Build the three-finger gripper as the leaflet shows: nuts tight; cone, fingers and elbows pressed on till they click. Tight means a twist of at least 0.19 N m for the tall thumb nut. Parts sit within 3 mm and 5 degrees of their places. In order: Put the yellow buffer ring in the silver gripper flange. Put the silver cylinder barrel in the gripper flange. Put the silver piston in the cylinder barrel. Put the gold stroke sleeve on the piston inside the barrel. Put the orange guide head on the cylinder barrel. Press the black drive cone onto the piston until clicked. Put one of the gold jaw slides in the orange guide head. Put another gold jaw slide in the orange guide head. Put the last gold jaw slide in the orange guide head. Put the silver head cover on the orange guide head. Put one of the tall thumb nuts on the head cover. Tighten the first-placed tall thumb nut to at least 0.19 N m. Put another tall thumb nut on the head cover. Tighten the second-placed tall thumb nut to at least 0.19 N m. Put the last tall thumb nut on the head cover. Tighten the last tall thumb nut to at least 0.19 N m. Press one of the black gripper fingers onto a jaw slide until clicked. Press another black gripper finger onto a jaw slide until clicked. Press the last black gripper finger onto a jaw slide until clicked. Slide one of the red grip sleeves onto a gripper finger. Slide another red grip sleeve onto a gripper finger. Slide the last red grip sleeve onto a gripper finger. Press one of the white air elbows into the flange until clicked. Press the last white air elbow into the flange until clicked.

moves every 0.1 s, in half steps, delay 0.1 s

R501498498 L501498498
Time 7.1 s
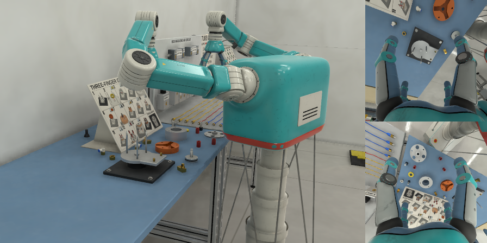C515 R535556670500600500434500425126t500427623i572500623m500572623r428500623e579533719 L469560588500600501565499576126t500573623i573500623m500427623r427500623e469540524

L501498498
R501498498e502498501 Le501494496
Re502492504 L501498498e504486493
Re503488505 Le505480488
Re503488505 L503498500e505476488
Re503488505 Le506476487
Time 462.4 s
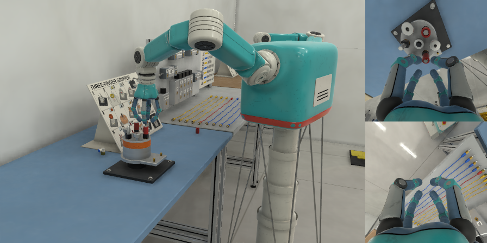C515 R601579745500600501409500541027t500480623i520500623m500520623r480500623e671528759 L470588568498600502509498600029t500521623i521500623m500479623r479500623e516511517

L522488551t500504500m500496500
L534486574
L542490595
L548496607499500502500e427576542
L550502614
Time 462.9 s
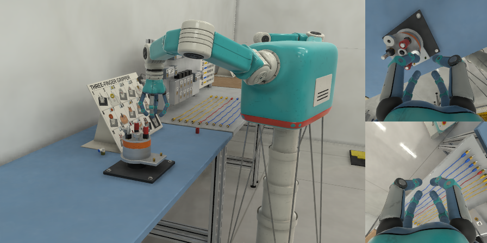C515 R601579745500600501409500541027t500480623i520500623m500520623r480500623e671528759 L477586584498600502509498600038t500526623i526500623m500474623r474500623e508519519

L551508615
L552514614
L552518614
L551522613
L549526611
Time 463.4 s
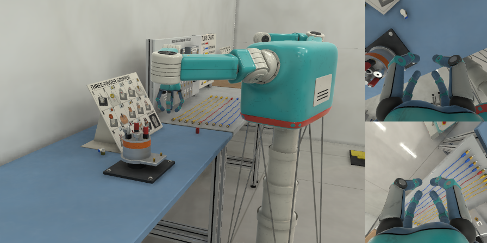C515 R601579745500600501409500541027t500480623i520500623m500520623r480500623e671528759 L490590615498600501509499600039t500526623i526500623m500474623r474500623e488541543

L549528611
L552532611500500500500
L552536608
L550538607
L550542607
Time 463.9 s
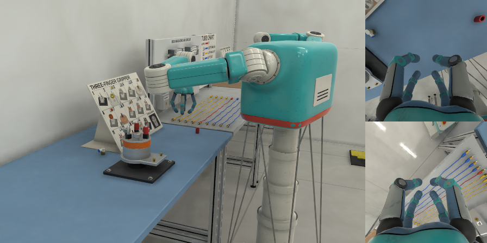C515 R601579745500600501409500541027t500480623i520500623m500520623r480500623e671528759 L504600648499600500509500600039t500526623i526500623m500474623r474500623e483557584

L549544606
L547548604500500500500
L546552600
L542552586
L535548570
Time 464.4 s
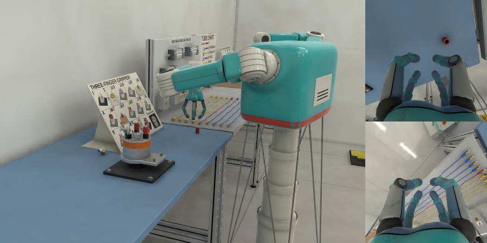C515 R601579745500600501409500541027t500480623i520500623m500520623r480500623e671528759 L515613674499600499509501600039t500526623i526500623m500474623r474500623e491563607

L523534549
L514520530
L505508512
hold
hold
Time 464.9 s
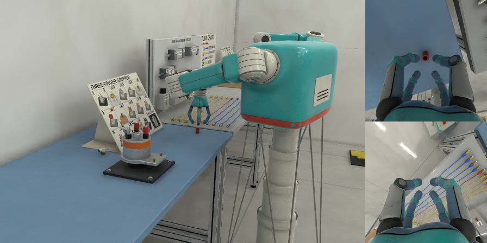C515 R601579745500600501409500541027t500480623i520500623m500520623r480500623e671528759 L520622686498600500509500600039t500526623i526500623m500474623r474500623e499566618

L501496498
L501498498
L500506500
L497518500
L496528502498500499500
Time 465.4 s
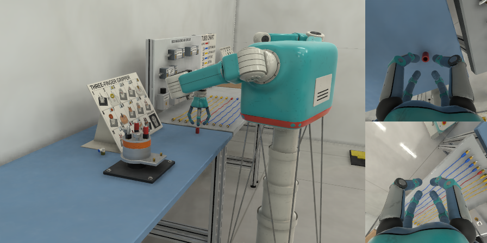C515 R601579745500600501409500541027t500480623i520500623m500520623r480500623e671528759 L520624686498600500509500600039t500526623i526500623m500474623r474500623e499567618

L496534502
L499526502
L501514498
L501506498
L501500498501500498500
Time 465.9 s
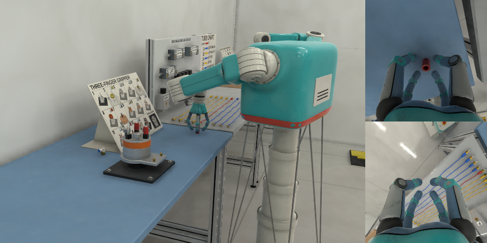C515 R601579745500600501409500541027t500480623i520500623m500520623r480500623e671528759 L519630686499600499509501600039t500526623i526500623m500474623r474500623e501570618

hold
hold
Lt500496500i495500500m500504500r504500500
Lt500495500i494500500m500505500r505500500
Lt500495500m500505500
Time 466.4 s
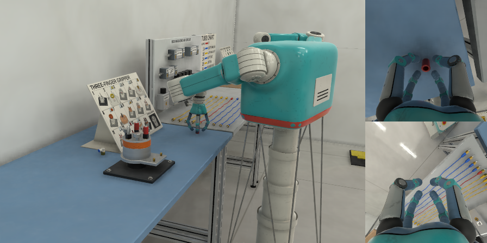C515 R601579745500600501409500541027t500480623i520500623m500520623r480500623e671528759 L519631686500600500509500600033t500523623i523500624m500477623r477500623e501570618

Lt500495500i494500500m500505500r505500500
Lt500495500i494500500m500505500r505500500
Lt500495500i494500500m500505500r505500500
Lt500495500i494500500m500506500r505500500
Lt500495500i494500500m500506500r505500500
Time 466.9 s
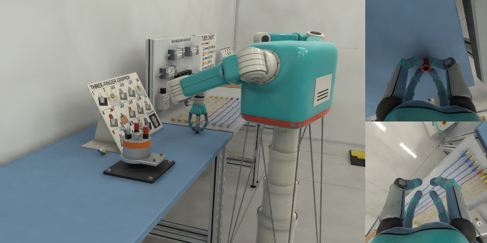C515 R601579745500600501409500541027t500480623i520500623m500520623r480500623e671528759 L519631686500600500509500600020t500516623i515500624m500483623r483500623e501570618

Lt500495500i494500500m500506500r505500500
Li497500499
Lt500495497i490500495m500509495r509500496
Lt500490493i483500489m500517489r516500490
Lt500486491i477500485m500522485r522500486
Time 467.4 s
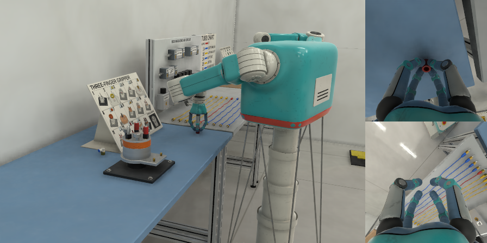C515 R601579745500600501409500541027t500480623i520500623m500520623r480500623e671528759 L519631686500600500509500600012t500513623i512500624m500487624r486500624e501570618

L502492501i479500486m500520487r521500487
L502484501r520500488
L501474498
L500470497
L498468499
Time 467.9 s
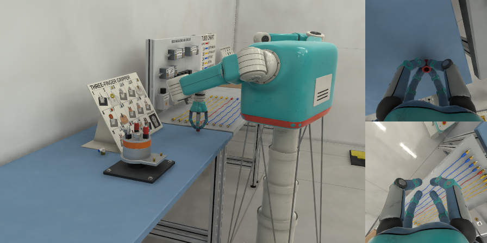C515 R601579745500600501409500541027t500480623i520500623m500520623r480500623e671528759 L520627687500600500509500600011t500512622i511500623m500488623r487500623e500569618

L500470500
hold
L501492498
hold
hold
L497488492
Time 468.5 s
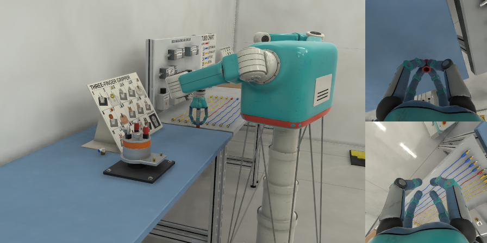C515 R601579745500600501409500541027t500480623i520500623m500520623r480500623e671528759 L519623687500600500509500600011t500512622i511500623m500488623r487500623e499567618

L490480478500498500500
L479466460500496500500
L467454443500494500500
L458444424500490500500
L451440410499488502500
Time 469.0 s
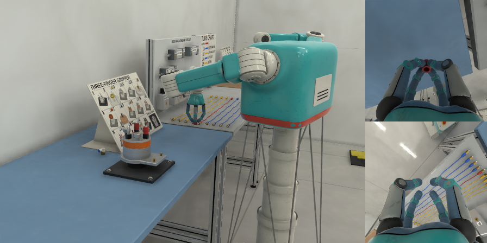C515 R601579745500600500409500541027t500480623i520500623m500520623r480500623e671528759 L515617679500600500506500600011t500512622i511500623m500488623r487500623e493564611

L447442402499488502500
L446446400500488500500
L446450400498488499500
L444452399498488499500
L444456399500488500500
